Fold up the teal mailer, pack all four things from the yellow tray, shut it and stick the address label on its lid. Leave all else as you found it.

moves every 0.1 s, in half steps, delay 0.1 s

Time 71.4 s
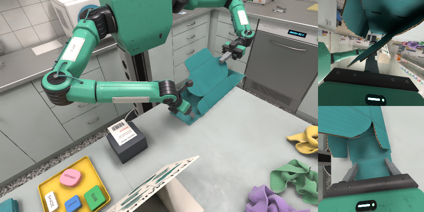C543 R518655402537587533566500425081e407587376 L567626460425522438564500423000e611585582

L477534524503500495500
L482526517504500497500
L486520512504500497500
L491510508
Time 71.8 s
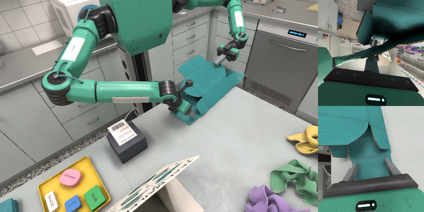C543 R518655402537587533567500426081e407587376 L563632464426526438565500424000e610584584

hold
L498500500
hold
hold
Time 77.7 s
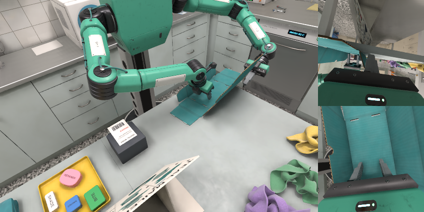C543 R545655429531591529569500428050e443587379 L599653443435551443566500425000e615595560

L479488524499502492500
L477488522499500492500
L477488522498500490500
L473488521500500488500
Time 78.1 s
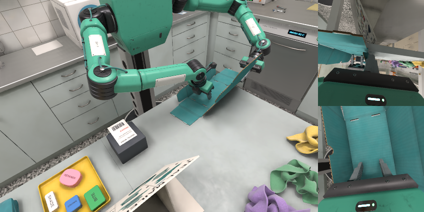C543 R545655429531591529569500428050e443587379 L594651448438554443566495425000e615592566

L472488517500500486500
L472488513497502482500
L471490507497502480500
L470490503497502478500
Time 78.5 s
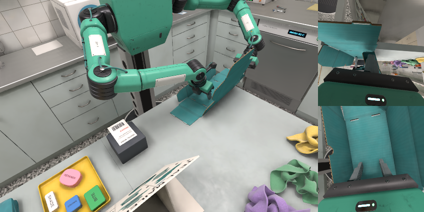C543 R545655429531591529569500428050e443587379 L589648452445560442565486425000e614587572

L469490499497502478500
L468490493496504476500
L472492488496504476500
L473492484496502476500
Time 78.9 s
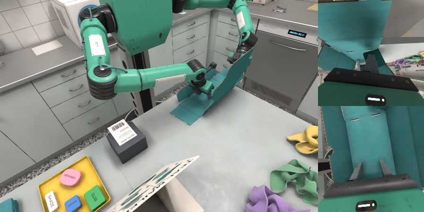C543 R545655429531591529569500428050e443587379 L582647451455567441559473424000e615585573

L474492480498504476500
L478494477500506476500
L480498475502506477500
L482498475502506477500e509504458
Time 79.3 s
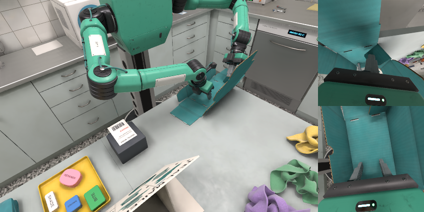C543 R545655429531591529569500428050e443587379 L578646447466574442551462423000e616585568

L487500472500504478500e509504456
L489502469500504478500
L492504475501504482500
L495504481502504488500
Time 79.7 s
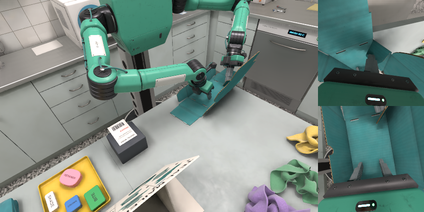C543 R545655429531591529569500428050e443587379 L575646441477579443541455421000e618586560

hold
hold
hold
L498500498
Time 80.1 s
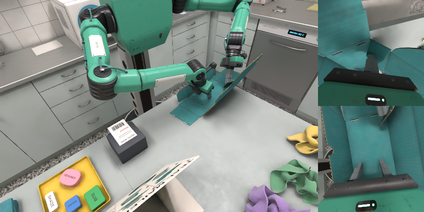C543 R545655429531591529569500428050e443587379 L575646439479580444539454420000e618587556

hold
L498502498
L498502498
hold
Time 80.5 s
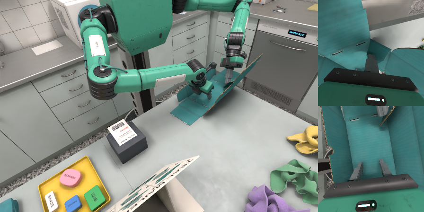C543 R545655429531591529569500428050e443587379 L575647439479580444539454420000e618588556

hold
L500498512502502500500
L502494526502504500500
L512494539504508499500
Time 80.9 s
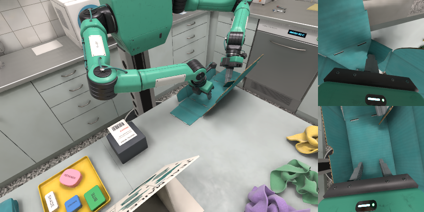C543 R545655429531591529569500428050e443587379 L575646441478581445538455419000e618587557

L523496545506512497500
L532502548505514495500
L532506546505514495500
L526508549505514493500
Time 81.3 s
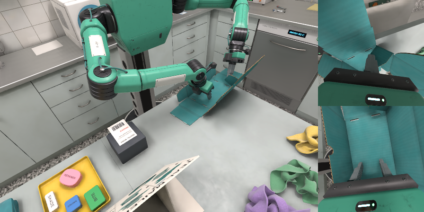C543 R545655429531591529569500428050e443587379 L581646451476583450530457415000e617583565

L519506554505514493500
L505506556505510493500
L493504556505508493500
L484504555503508493500
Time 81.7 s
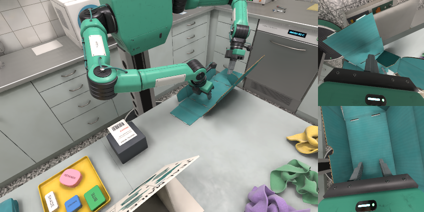C543 R545655429531591529569500428050e443587379 L583648463476586455520459411000e615580575

L480502554501508494500
L476502554501508494500
L474502553503506495500
L469504547503506495500
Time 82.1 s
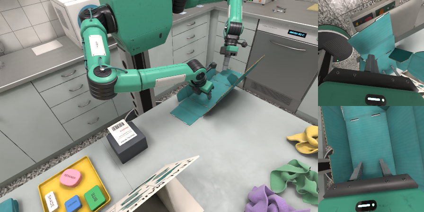C543 R545655429531591529569500428050e443587379 L579648475477587457512459410000e611576584

L465506544503506495500
L460506539502508498500
L456506527502508498500
L454508505503506495500
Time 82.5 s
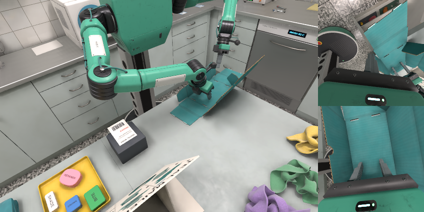C543 R545655429531591529569500428050e443587379 L572650484478589459507460409000e608573591

L455508483501506496500
L462506476501504496500
L471504480502502498500
L482502491500502500500
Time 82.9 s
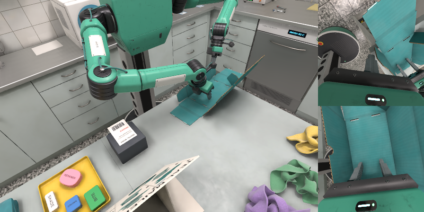C543 R545655429531591529569500428050e443587379 L563651481479590461502461408000e611577585

L493500497
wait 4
L500498500
hold
L500498500
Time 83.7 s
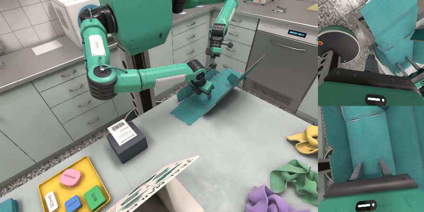C543 R545655429531591529569500428050e443587379 L562651480479590461502461408000e612578583

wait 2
L506500497
L515498494502502500500
L524496486
L529496481502502502500
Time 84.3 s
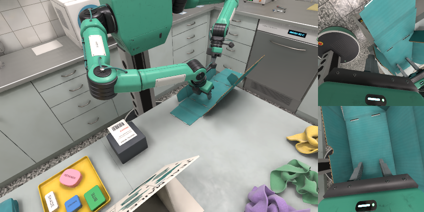C543 R545655429531591529569500428050e443587379 L564651480478590462501461408000e612578583

L528496475502504502500e509498480
L526496470502504502500
L521496466502506502500
L517496469502506502500
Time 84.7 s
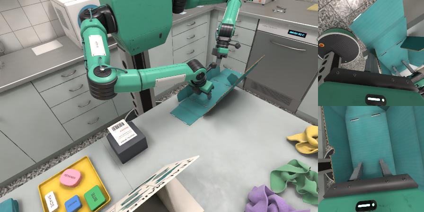C543 R545655429531591529569500428050e443587379 L570651475476590464499463407000e613578579

L513496466502508502500
L508494464504508501500
L502494461505508503500
L496492460505508503500
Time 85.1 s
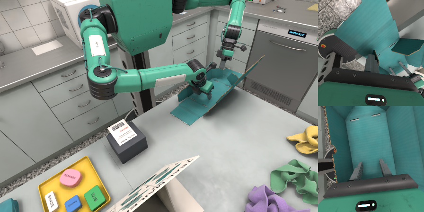C543 R545655429531591529569500428050e443587379 L573650468473591468495465407000e616581572

L486490464504508501500
L479490467504508501500
L471494472506506501500
L468496475509506503500
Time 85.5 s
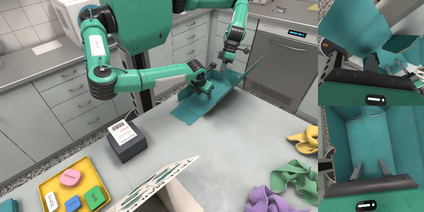C543 R545655429531591529569500428050e443587379 L570648460469591473489468406000e618583561

L464498479509506503500
L463500484506506501500
L468500491506504501500
L477500496504502501500
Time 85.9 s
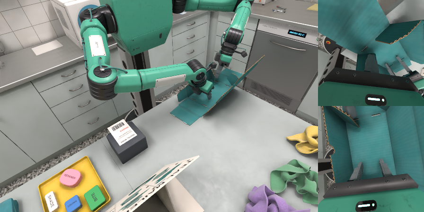C543 R545655429531591529569500428050e443587379 L563648456467592479485474405000e619586551

L486502498
hold
L498500500
hold
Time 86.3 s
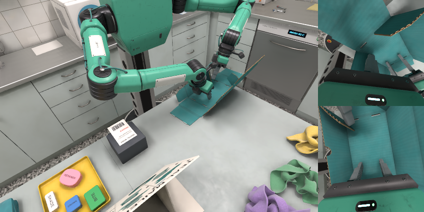C543 R545655429531591529569500428050e443587379 L560648455466592482485475404000e619587548

hold
L512498502500502498500
L527498506499506496500e502486510
L539500516499510492500
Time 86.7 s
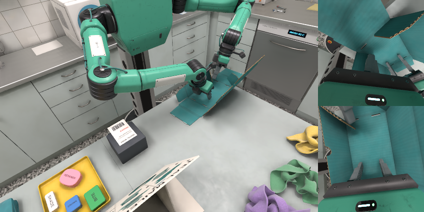C543 R545655429531591529569500428050e443587379 L562648455467593482483475405000e619587549

L545502527496514490500
L550504535496518488500
L550502535498520486514
L552498532498522486508
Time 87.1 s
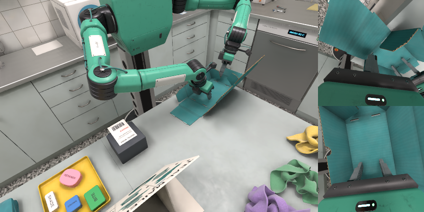C543 R545655429531591529569500428050e443587379 L572649462472594483471475408000e619583556

L551494530498522488515
L552494532498520488500
L552496534498520488525
L550496537498520490500
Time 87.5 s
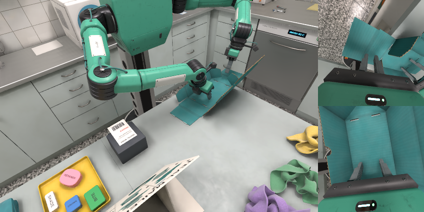C543 R545655429531591529569500428050e443587379 L584648469478596485454476414028e618580565

L549496539500518490512
L547498539500518490500
L546500537500518490508
L546508537501514492500
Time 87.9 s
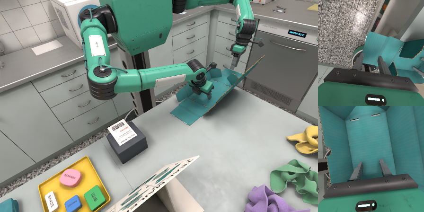C543 R545655429531591529569500428050e443587379 L595647477483598487440479422051e615577574

L544516537501512494508
L542522536501512494500
L538528532499510494507
L526540524499510494500
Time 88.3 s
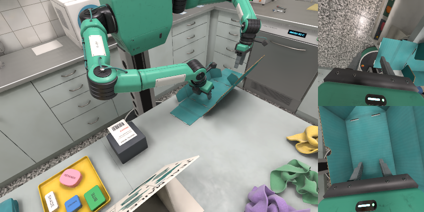C543 R545655429531591529569500428050e443587379 L605651485487598489432483428066e613575581

L514548514501510494500
L504542501
L497530494
L493516497
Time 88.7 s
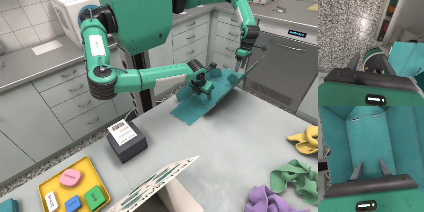C543 R545655429531591529569500428050e443587379 L608660487489599489428485432066e613577581

L496504499
hold
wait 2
L495496493
L494492489500500502500
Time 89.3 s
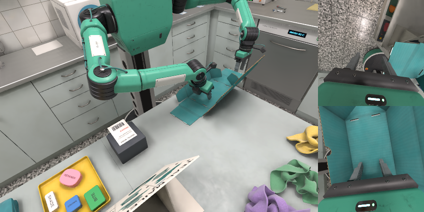C543 R545655429531591529569500428050e443587379 L607662487489599489428485432066e613577581

L494490491
L493486495e503492495
L493480495
L493476493
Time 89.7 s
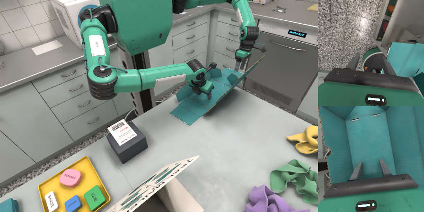C543 R545655429531591529569500428050e443587379 L606660486488599490429484432065e613577580

L491470491
L488462488
L485460484
L483460482
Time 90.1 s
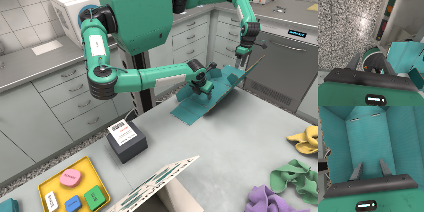C543 R545655429531591529569500428050e443587379 L605654485488599490429485432065e613576580

L480460479
L478462479
L478468477
L478474477
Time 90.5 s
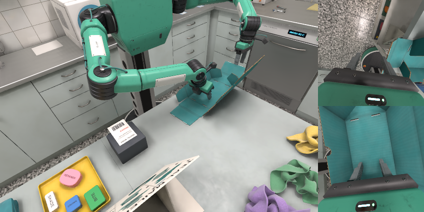C543 R545655429531591529569500427050e443587379 L602645481488599490428484432065e614575578

L478480477
L478484477
L478486477
L478488479
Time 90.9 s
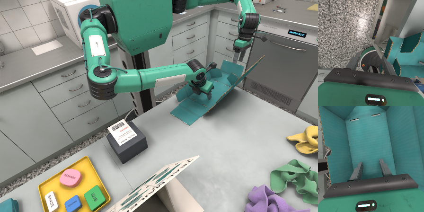C543 R545655429531591529569500427050e443587379 L598641477488599490428484432066e616575574

L486492486
hold
hold
hold
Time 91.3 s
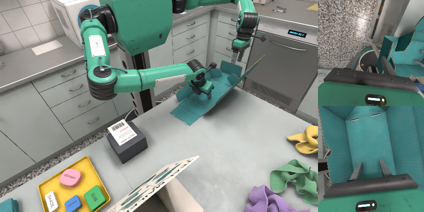C543 R545655429531591529569500427050e443587379 L595639474488599490428484432066e616576571

L498512502491500508500
L497522505482500515500
L494528503479500520500
L493526497481500519500
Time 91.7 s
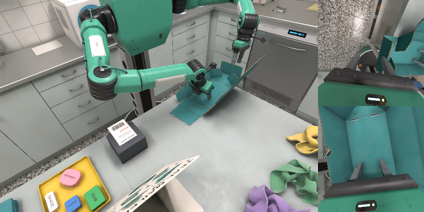C543 R545655429531591529569500427050e443587379 L595641475483597484430476433066e615576575

L491510491488500512500
L486494488493500507500
L481484485
L479478481500500500500
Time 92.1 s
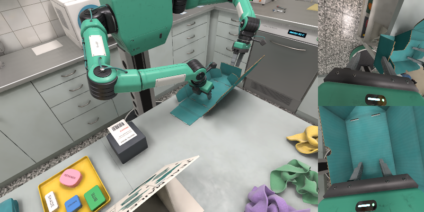C543 R545655429531591529569500427050e443587379 L593644473473593474433462436066e614576579

L476474477502500498500
L474474474504500497500
L469474471504500497500
L464476465503500495500e515500453
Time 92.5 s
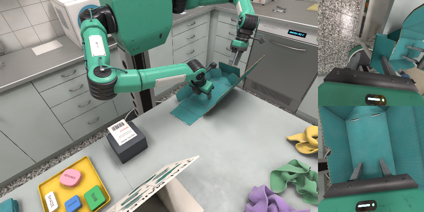C543 R545655429531591529569500427050e443587379 L588639469474593475433464436066e615577574

L462482464
L459488462504500497500
L460496464504500497500
L462502466503502495500
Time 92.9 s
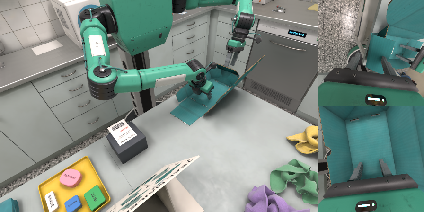C543 R545655429531591529569500427050e443587379 L581635461476594477432467435066e618577563

L467508469
L469512472500500500500
L476514479
L484512486
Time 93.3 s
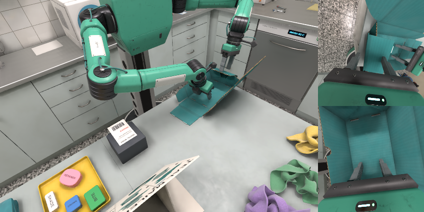C543 R545655429531591529569500427050e443587379 L573636454478595478431469434066e620580553

L491508493
hold
L498504500
hold
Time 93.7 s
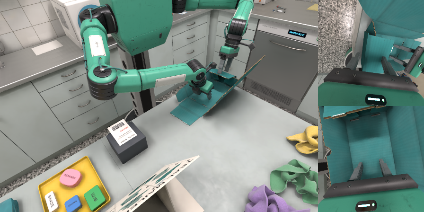C543 R545655429531591529569500427050e443587379 L571638452478595477431468435066e620581550

hold
L497500507504484499506
L496498511504468499514
L494498513502464500500
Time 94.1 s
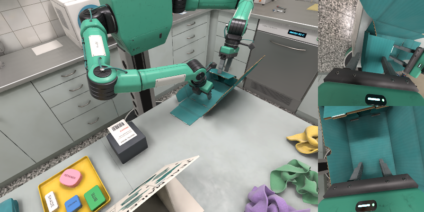C543 R545655429531591529569500427050e443587379 L571638453478595477435469431073e620581551

L494500515502464500509
L494502515502462500500
L492502513502462500508e501494506
L490504514502464500500
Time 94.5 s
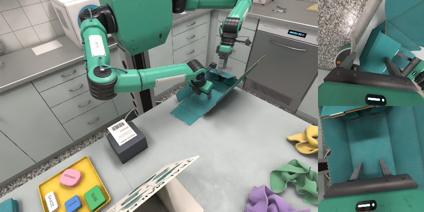C543 R545655429531591529569500427050e443587379 L570637456486595473457469415090e619581554

L488502512504464499506
L486502512504464499500
L485502510504464499506
L485502510504466499500
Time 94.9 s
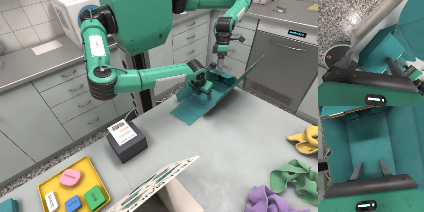C543 R545655429531591529569500427050e443587379 L568637459494595471482470406104e619581554

L483502507502464500500
L480502503502464500500
L480502501502466500500
L482502499502468500500
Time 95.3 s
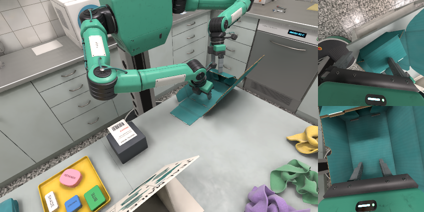C543 R545655429531591529569500427050e443587379 L565638460502596471508471405110e620583550

L484502499502472500500
L489502498500480500500
L493504497498486500494
L497504494493494497500
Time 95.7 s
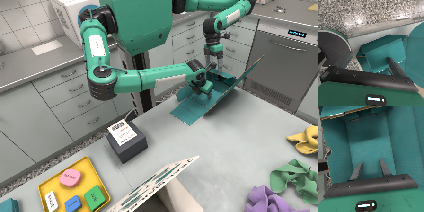C543 R545655429531591529569500427050e443587379 L562638460508596472528470409110e619585544

L499506494489502496495
L503506493489508496500
L505506495489510498496
L505504493491510497500
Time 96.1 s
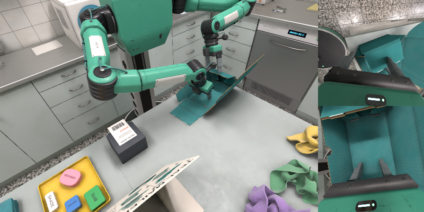C543 R545655429531591529569500427050e443587379 L562638459511593464528463412099e619586546

L503504491493510497496
L502502489493510497500
L500502490496510499500
L501500492
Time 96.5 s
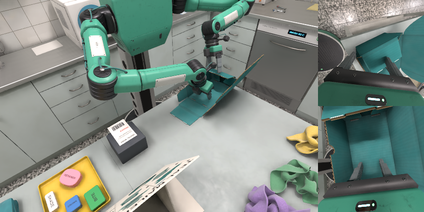C543 R545655429531591529569500427050e443587379 L563639458510590458521457412092e619586549

hold
hold
hold
R494504501
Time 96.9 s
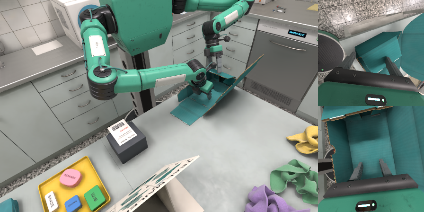C543 R545655429531591529569500427050e443587379 L563639457509590457519457412092e619586550

R492482499
R494448499
R495420497
R499412496
